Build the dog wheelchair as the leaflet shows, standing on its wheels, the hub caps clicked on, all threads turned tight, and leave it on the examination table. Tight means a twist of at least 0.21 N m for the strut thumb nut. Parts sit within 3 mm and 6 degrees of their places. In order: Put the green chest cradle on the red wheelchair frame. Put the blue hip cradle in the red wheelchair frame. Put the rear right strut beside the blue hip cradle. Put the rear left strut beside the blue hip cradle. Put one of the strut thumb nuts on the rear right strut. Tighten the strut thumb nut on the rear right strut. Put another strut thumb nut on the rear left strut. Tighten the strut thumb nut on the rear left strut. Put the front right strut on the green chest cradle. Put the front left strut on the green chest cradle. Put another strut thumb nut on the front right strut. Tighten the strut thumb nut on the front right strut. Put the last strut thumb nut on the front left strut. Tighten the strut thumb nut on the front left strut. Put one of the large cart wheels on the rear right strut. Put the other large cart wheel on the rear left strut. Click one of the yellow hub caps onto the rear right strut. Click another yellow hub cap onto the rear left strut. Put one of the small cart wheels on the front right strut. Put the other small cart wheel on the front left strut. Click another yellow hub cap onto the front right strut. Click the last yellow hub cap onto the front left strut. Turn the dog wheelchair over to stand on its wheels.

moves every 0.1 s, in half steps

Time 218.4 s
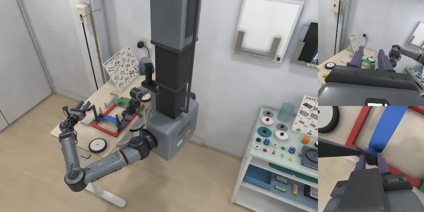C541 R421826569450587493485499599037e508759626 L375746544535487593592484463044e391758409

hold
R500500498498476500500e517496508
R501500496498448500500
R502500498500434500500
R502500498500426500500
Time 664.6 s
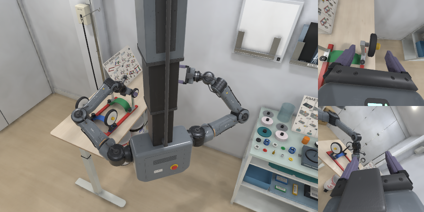C541 R514702558403497523513411544082e626766531 L441782614540570559583500444088e373752514

L509518519
hold
hold
hold
L509512511
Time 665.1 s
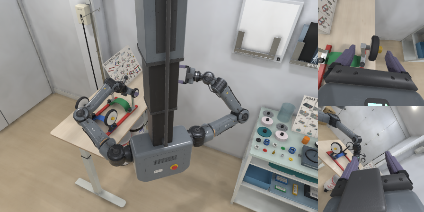C541 R514702558403497523513411544082e626766531 L442784617539570560583500445088e374753516

L515524522500498500465
L515524520
L510516516
L505508507
hold
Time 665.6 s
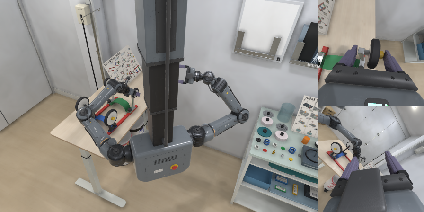C541 R514702558403497523513411544082e626766531 L446789621539570560584500445069e377755519

L500500500
hold
hold
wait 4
L500500500502500502517
hold
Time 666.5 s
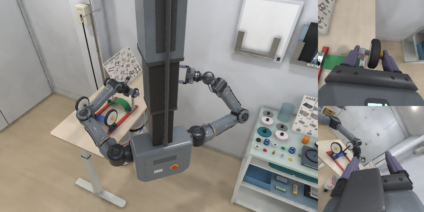C541 R514702558403497523513411544082e626766531 L445789621539570560584500445065e377755519

hold
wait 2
L500500500500500500500
L500500500
hold
hold
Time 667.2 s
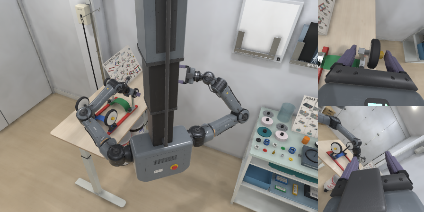C541 R514702558403497523513411544082e626766531 L446789621539570560584500445082e377755519

R481520518497488492500 L488480482
R463542535493476481496 L476458466500500498500
R449562549494472473500 L462442468508496489500e460488454
R442578556499472467493 L452440479513490480500
R442586556501472464500 L443444502519486468500
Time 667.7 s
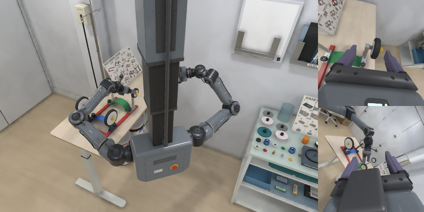C541 R503717570402520500482413547082e615765547 L436776615543561567586494450082e369754510

R446590557503474462500 L436448525524484459500
R448594557507478463500 L436456539526482457500
R450596556511480463500 L442464540526482461500
R452598554513480461500e442434524 L455472530521486467500
R454600554516482460493e446414509 L469480520516488474500
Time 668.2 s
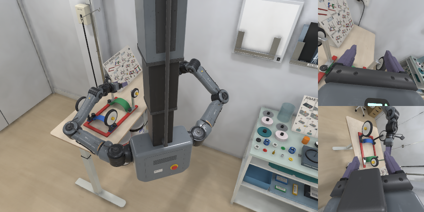C541 R489744586418554483443424532069e597753560 L421766624547529583587472460082e360767500

R460600555517484462500e439414506 L484490512510494485500
R462600555517484462500e429422504
R465594550519484464500e423428501
R470582542519486468500e425444502
R479564533515490476500e437466503
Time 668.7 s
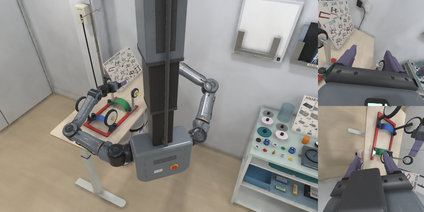C541 R479769599443580482418444511068e577733562 L420765625547524585587470460082e359770499

R485548524512494484497e453482504
R492524513507498491497
R497508504503500496497
R500502500500500500497
R500500500
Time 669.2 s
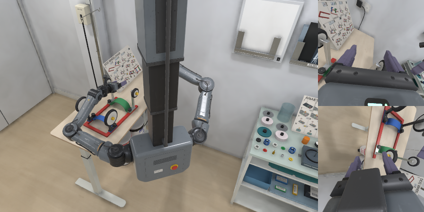C541 R478774602448584485414449507065e571731562 L420765625547524585587470460082e359770499

hold
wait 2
B500499502
B501497510
B503494521
B504491532
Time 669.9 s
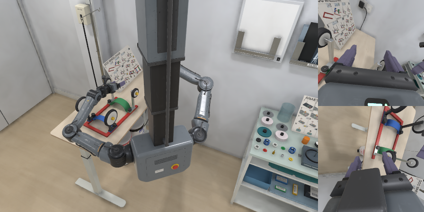C541 R475773602449584483414449504065e569731566 L416765623545524586588470463082e359770496

B505488542
B507486551
B508484559
B509482566
B510481571
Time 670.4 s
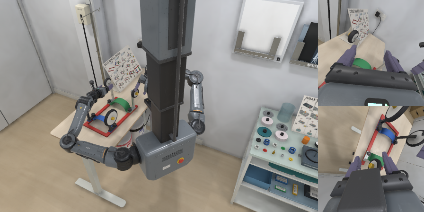C541 R454773602453584473415449486065e553731585 L392765610526524593594470482082e362770474

B510480574
B510479577
B510479578
B510479576
B510480572
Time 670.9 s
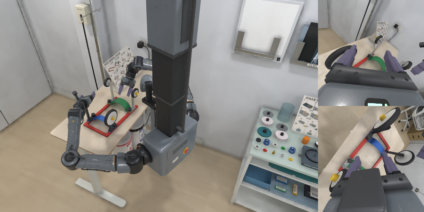C541 R424773593463584460423449462065e524730606 L363765583498524597595470510082e374770444

B510481568
B509483563
L500500500 B507485556
B506487547
B505490537
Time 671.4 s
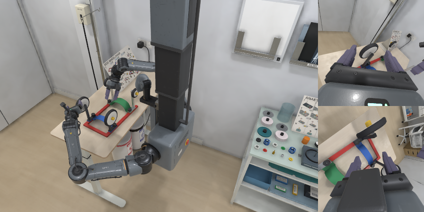C541 R404773581473584453434449446065e498730617 L346765557475524594590470531082e389770424

B503492527
B502495517
hold
hold
R498504500502500500500 B500500500
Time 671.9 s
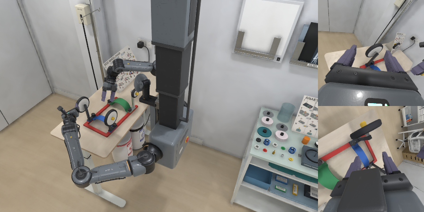C541 R399773577476584452437449442065e491731618 L343765551470524592588470536082e393770420

R488526502515496496500
R475552507529494492500e461466446
R460572509540492491500e446466428
R452588511546488492500e429484419
R452598513545486494500e424502421
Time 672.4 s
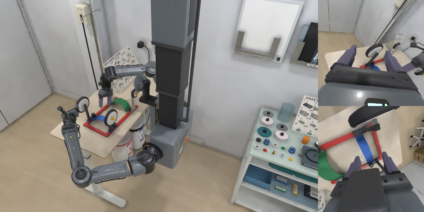C541 R391789579485596476439471426065e478725604 L343765550470524592588470536082e393770420

R456600512543486496500e429518429
R464596511537486497500e439530445
R473586508531488498500e451532459
R483570508520492499500
R491554505510496499500
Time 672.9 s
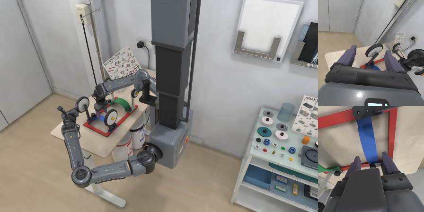C541 R382813582490599504448498415065e463732591 L343765550470524592588470536082e393770420

R498530502504498501500
hold
hold
hold
R500508500
R500518502500502500500
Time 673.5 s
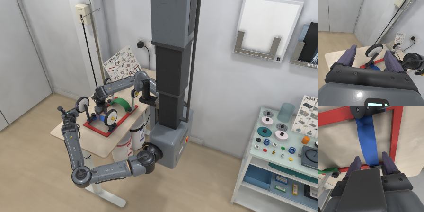C541 R382818582490599506448500414065e462734591 L343765550470524592588470536082e393770420

R500526502
R500528502500500500460
R500524500500500500460
R500516500500500500460
R500508500
